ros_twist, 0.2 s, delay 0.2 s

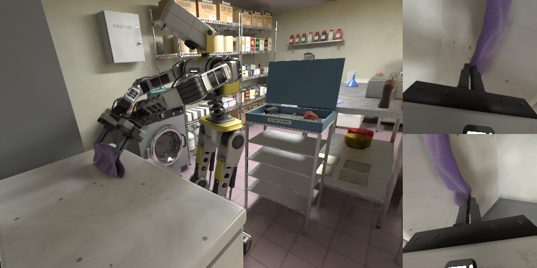R 613 -14 951, 70 22 -68, 65 21 73, 5. L 557 151 948, 69 23 -68, -65 -21 -73, 6. Base. Camera 603 960 1266, -44 -83 -34, -87 49 -6

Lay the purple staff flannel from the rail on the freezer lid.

right_twist: {linear: {x: -0.040, y: -0.016, z: -0.048}, angular: {x: -0.01, y: -0.03, z: 0.00}}
right_gripper: {position: 0.005}
left_twist: {linear: {x: -0.043, y: -0.015, z: -0.046}, angular: {x: 0.02, y: -0.08, z: 0.00}}
left_gripper: {position: 0.006}
cmd_vel: {linear: {x: 0.000, y: 0.000}, angular: {z: 0.00}}
